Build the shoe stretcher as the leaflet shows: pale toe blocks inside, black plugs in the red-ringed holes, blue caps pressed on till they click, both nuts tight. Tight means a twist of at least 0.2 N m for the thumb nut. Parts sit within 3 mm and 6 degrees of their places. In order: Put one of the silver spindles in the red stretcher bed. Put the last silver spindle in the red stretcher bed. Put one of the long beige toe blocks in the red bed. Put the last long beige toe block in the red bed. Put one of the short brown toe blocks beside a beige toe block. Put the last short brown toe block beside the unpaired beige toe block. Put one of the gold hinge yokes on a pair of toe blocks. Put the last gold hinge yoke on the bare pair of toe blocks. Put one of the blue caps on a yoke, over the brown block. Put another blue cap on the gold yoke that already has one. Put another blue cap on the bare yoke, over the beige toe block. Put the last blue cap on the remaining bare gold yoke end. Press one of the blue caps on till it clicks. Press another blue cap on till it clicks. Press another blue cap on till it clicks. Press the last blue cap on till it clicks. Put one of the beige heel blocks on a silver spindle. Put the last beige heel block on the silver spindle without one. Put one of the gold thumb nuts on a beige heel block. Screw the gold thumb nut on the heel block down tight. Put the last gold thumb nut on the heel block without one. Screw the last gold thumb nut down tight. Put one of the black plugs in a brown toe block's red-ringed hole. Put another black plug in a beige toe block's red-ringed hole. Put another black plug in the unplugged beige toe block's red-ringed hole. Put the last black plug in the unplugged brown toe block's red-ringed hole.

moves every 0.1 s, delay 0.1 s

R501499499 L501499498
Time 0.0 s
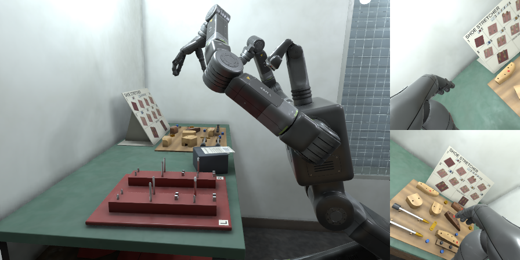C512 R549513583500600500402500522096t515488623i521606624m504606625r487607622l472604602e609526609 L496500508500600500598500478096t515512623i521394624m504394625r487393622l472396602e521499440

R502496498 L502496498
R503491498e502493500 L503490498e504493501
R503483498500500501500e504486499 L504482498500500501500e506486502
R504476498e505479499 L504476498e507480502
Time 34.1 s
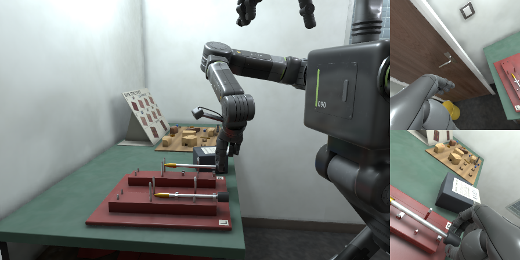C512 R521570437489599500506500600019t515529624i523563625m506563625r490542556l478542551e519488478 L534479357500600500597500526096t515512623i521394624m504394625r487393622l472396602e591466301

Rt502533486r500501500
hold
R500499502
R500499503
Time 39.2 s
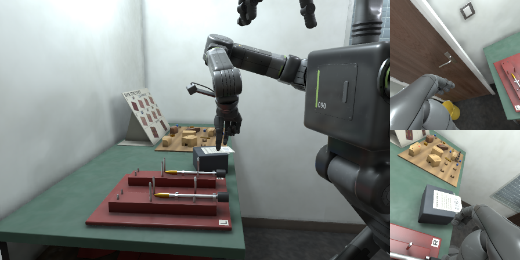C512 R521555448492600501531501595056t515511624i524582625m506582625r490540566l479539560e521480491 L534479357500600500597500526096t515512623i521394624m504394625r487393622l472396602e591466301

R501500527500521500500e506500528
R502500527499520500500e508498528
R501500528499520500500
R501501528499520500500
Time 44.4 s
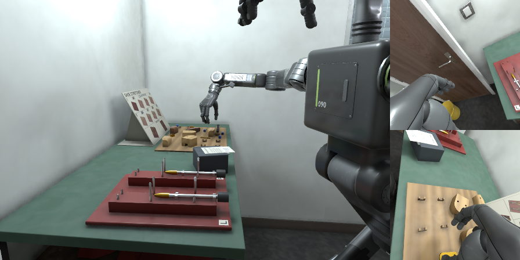C512 R522560582511599508432514428056t515511624i524582625m506582625r490540566l479539560e598509562 L535479357500600500597500526096t515512623i521394624m504394625r487393622l472396602e592466301

R500499498501500500500
hold
hold
hold
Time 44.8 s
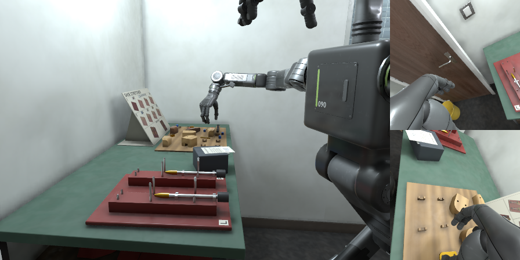C512 R522560581511599509431514429056t515511624i524582625m506582625r490540566l479539560e598509562 L535479357500600500597500526096t515512623i521394624m504394625r487393622l472396602e592466301

hold
R499499498
R499499497
R499499496
R499499497
hold
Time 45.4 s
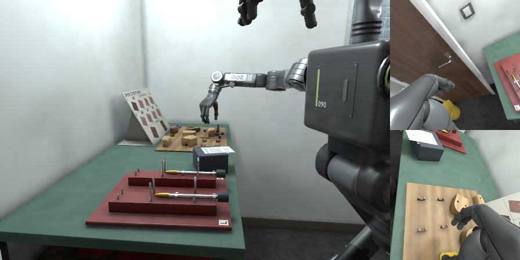C512 R522560581511599509432514428056t515511624i524582625m506582625r490540566l479539560e598509562 L534479357500600500597500526096t515512623i521394624m504394625r487393622l472396602e592466301

hold
R499499510500508500500
R499500520501516500500
R500500526501520500500e500503500
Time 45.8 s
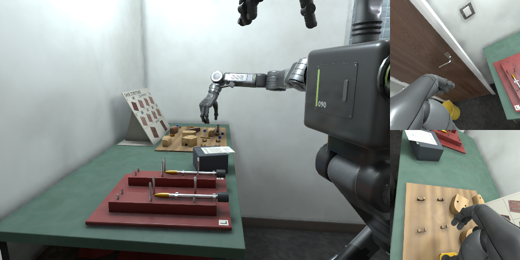C512 R521560582512599509429514431056t515511624i524582625m506582625r490540566l479539560e598509562 L534479357500600500597500526096t515512623i521394624m504394625r487393622l472396602e592466301

R500500526501520500500
R500500526501520499500
R499500525501521499500
R499500525501521499500
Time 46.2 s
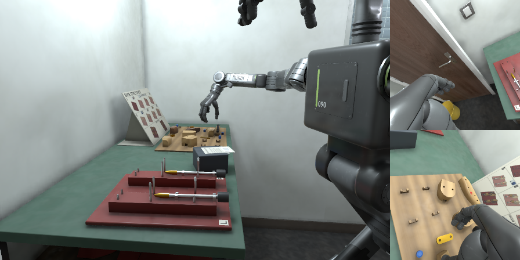C512 R521560592514599506413515453056t515511624i524582625m506582625r490540566l479539560e598509562 L535479357500600500597500526096t515512623i521394624m504394625r487393622l472396602e592466301

R499501525502521500500
R500503526502520500500
R500506526501520499500
R500510526501520499500
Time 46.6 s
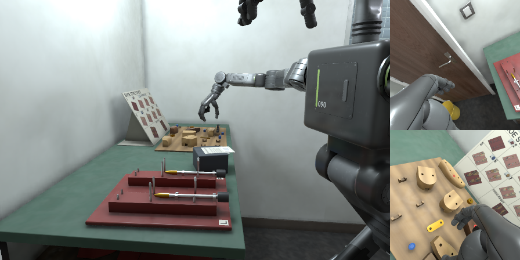C512 R521561603516599503404516479056t515511624i524582625m506582625r490540566l479539560e597508562 L535479357500600500597500526096t515512623i521394624m504394625r487393622l472396602e592466301

R499514524501519499500
R500519518501515499500
R500520512501510500500
R500514506501506500500
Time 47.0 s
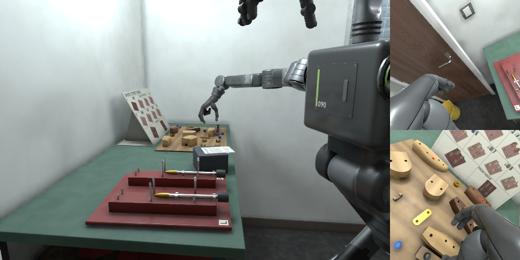C512 R521567612518598498402518504056t515511624i524582625m506582625r490540566l479539560e592506562 L535479357500600500597500526096t515512623i521394624m504394625r487393622l472396602e592466301

hold
hold
hold
hold
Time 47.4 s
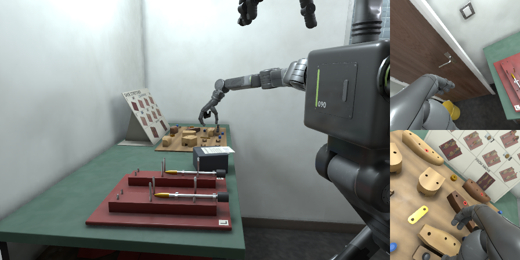C512 R521571614518598498402518509056t515511624i524582625m506582625r490540566l479539560e591506562 L535479357500600500597500526096t515512623i521394624m504394625r487393622l472396602e592466301

R501510499
R503521499
R503525500
R501520500
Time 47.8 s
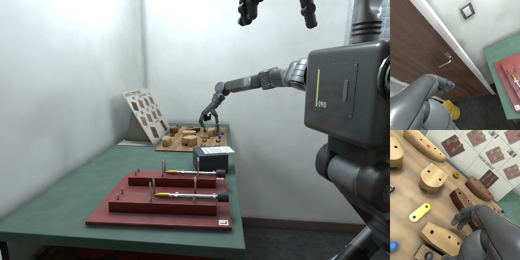C512 R522576614518598498402518509056t515511624i524582625m506582625r490540566l479539560e590506562 L535479357500600500597500526096t515512623i521394624m504394625r487393622l472396602e592466301

R500511499
hold
hold
hold
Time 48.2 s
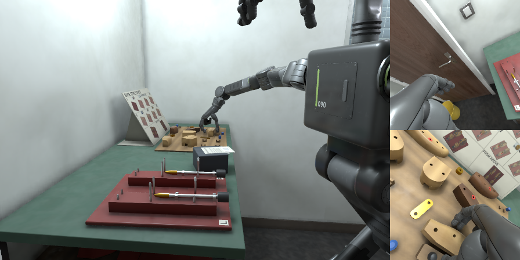C512 R522581614518598498402518509056t515511624i524582625m506582625r490540566l479539560e588505562 L534479357500600500597500526096t515512623i521394624m504394625r487393622l472396602e592466301

hold
Rt500503500i500497500m500497500
Rt500505500i500495500m500495500
Rt500505500i500495500
Rt500505500i500495500m500495500
Rt500504500i500495500m500495500
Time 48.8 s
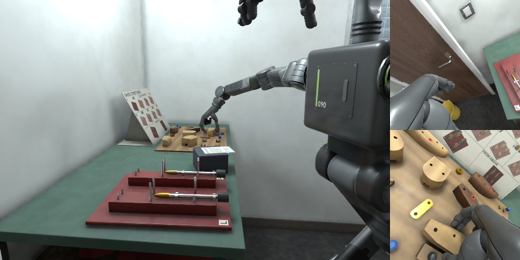C512 R522580614518598498402518509048t515515624i524578625m506578625r490540566l479539560e588505562 L534479357500600500597500526096t515512623i521394624m504394625r487393622l472396602e592466301

Rt500504500m500495500
Rt500504500i500496500m500501500
Rt500499500i500496500m500501500
Ri500496500
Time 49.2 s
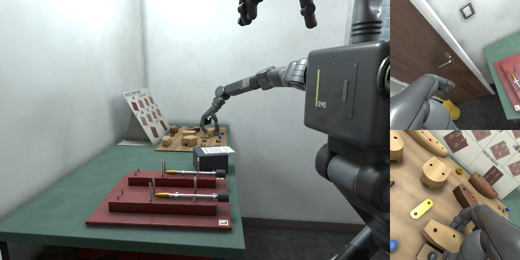C512 R522580614518598498402518509042t515518624i524573625m506576625r490540566l479539560e588506562 L534479357500600500597500526096t515512623i521394624m504394625r487393622l472396602e592466301

Rt501514498i499495499m500492498r500500499l500500499
R500497499t503530493i499489498m500486496r500500497l501500497
R500494499t504540487i498484496m500482494
R499489499i498482495r500500497l501501497e504497501
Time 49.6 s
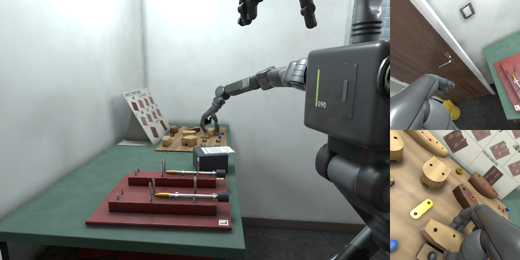C512 R522580614518598498402518509038t515520624i524572625m506574625r490540564l479539558e588506562 L534479357500600500597500526096t515512623i521394624m504394625r487393622l472396602e592466301

R499476498t503537487i498479494m499479493r500500497l501501497e509497501
R500463497e514498502
R499449495500499501500r500500497l500500498
R498445489500497500500i497480494l500500498
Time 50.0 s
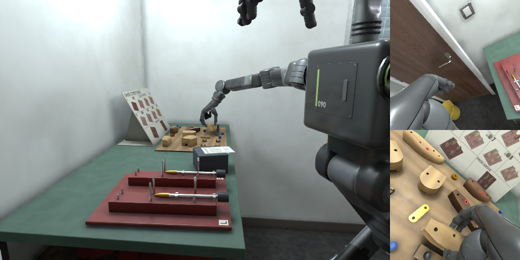C512 R522570614517598498402517509037t515521624i524571625m506574625r490540561l479540555e591505562 L534479357500600500597500526096t515512623i521394624m504394625r487393622l472396602e592466301

R492450474500494500500r500501497l500500498
R486461459500490500500
R482477447500487500500
R481490442500485500500t504538486m500480493r499501498l500501499
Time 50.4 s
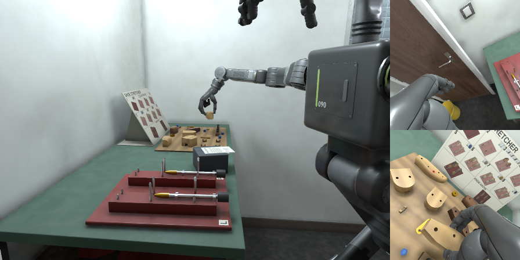C512 R519552603516599500401516500037t515521624i524571625m506573625r490541558l479540552e598505563 L535479357500600500597500526096t515512623i521394624m504394625r487393622l472396602e592466301

R480497439500484500500
R480499439499484500500
R480500439499485500500
R480500439499485500500t503537486r500502499l500501499e491500499
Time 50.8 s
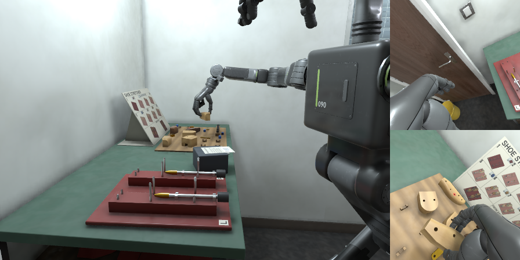C512 R512551580516599504404517479037t515521624i524572625m507574625r490542556l478541552e600505563 L535479357500600500597500526096t515512623i521394624m504394625r487393622l472396602e592466301

R480499439500485500500e487500499
R480499439499485501500e483499499
R480499439499485501500
R480500439499485500500
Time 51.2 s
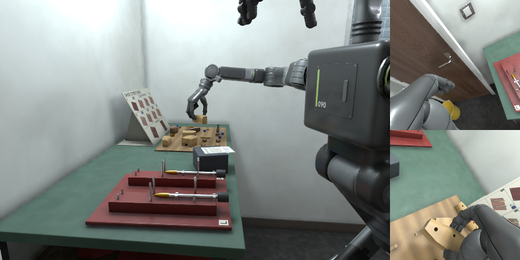C512 R504552556514599507410516460037t515521624i524572625m507574625r490543556l478542551e595504563 L534479357500600500597500526096t515512623i521394624m504394625r487393622l472396602e592466301

R481499440500485500500
R481499440500485500500
R481499440499485501500
R481499440499484501500
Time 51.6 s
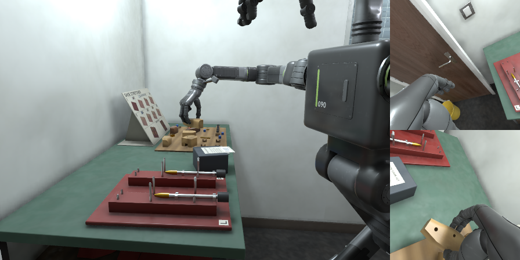C512 R497552533513599510420516442037t515521624i524572625m507574625r490543556l478542551e585502561 L534479357500600500597500526096t515512623i521394624m504394625r487393622l472396602e591466301

R481499440500484501500
R481499440500485500500
R481499440499485500500e457491483
R481499441499485500500e457490480
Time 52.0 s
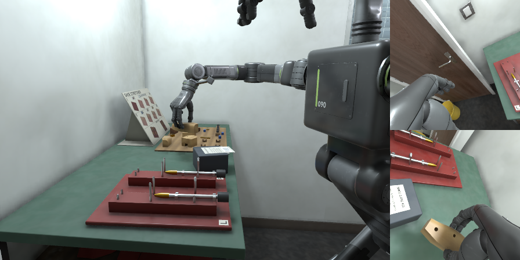C512 R489552509510599512434516426037t515521624i524572625m507574625r490543556l478542551e570499557 L534479357500600500597500526096t515512623i521394624m504394625r487393622l472396602e591466301

R481499440499485501500e456490476
R482500441500485501500
R481499440500485501500
R482499441500485501500
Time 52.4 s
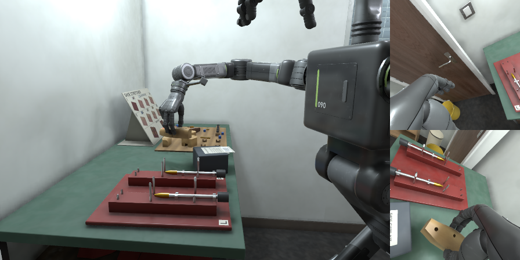C512 R481552486507599513451515414037t515521624i524572625m507574625r490543556l478542551e552496547 L534479357500600500597500526096t515512623i521394624m504394625r487393622l472396602e591466301

R482499440499485500500
R482498440499485500500e461497457
R482499441499485500500
R482499441499485501500
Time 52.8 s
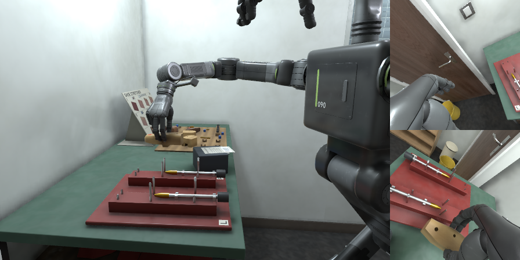C512 R474552462505599514470515406037t515521624i524572625m507574625r490543556l478542551e536495532 L534479357500600500597500526096t515512623i521394624m504394625r487393622l472396602e591466301

R482502442499485501500
R483503444499486501500
R487508457500489501500e481508455
R492511471500492501500e488506467
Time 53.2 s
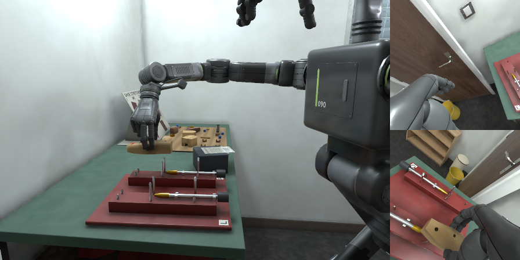C512 R467554439502599513489514401037t515521624i524572625m507574625r490543556l478542551e524497511 L534479357500600500597500526096t515512623i521394624m504394625r487393622l472396602e592466301

R496508487
R500502496
hold
hold
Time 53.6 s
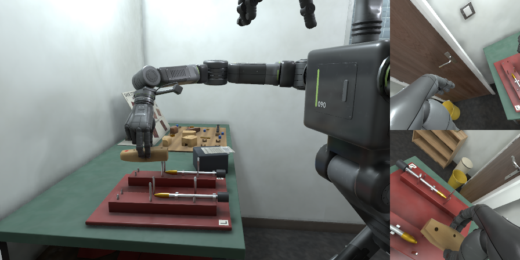C512 R465557434500599514494514401037t515521624i524572625m507574625r490543556l478542551e521499502 L534479357500600500597500526096t515512623i521394624m504394625r487393622l472396602e592466301

hold
hold
hold
R501498502
hold
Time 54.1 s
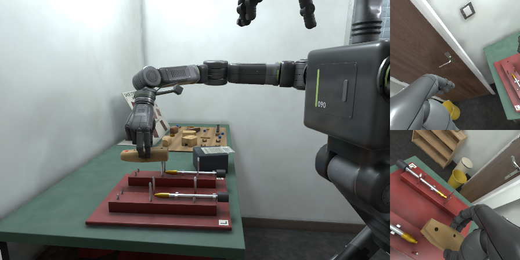C512 R465557434500599514494514401037t515521624i524572625m507574625r490543556l478542551e521499503 L534479357500600500597500526096t515512623i521394624m504394625r487393622l472396602e592466301

R502498502
hold
hold
hold
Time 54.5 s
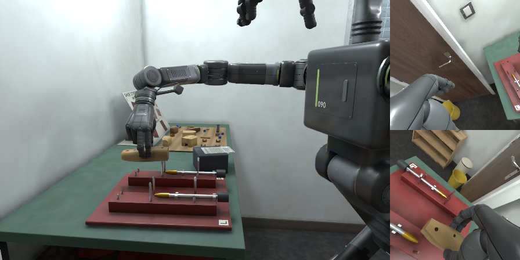C512 R465557434500599514494514401037t515521624i524572625m507574625r490543556l478542551e521499503 L534479357500600500597500526096t515512623i521394624m504394625r487393622l472396602e592466301

R500499501
R499501501500498501500
R500502501
R500502501
R501502501499500501500
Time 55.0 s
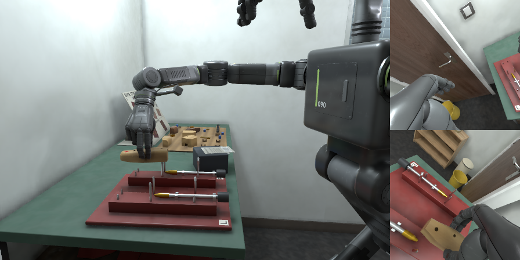C512 R465558434499599514496514401037t515521624i524572625m507574625r490543556l478542551e521500503 L534479357500600500597500526096t515512623i521394624m504394625r487393622l472396602e592466301

R501502501
R501502501
R501501501
R501502500
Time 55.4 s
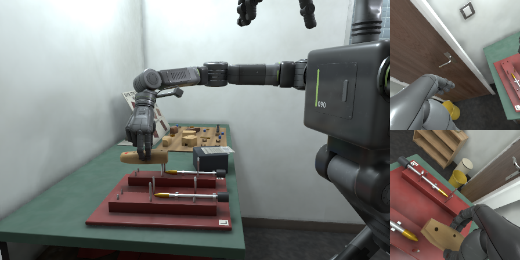C512 R465559435499599513496513401037t515521624i524572625m507574625r490543556l478542551e521501503 L534479357500600500597500526096t515512623i521394624m504394625r487393622l472396602e592466301

R501503500
R501504500
R501505501
R501505501
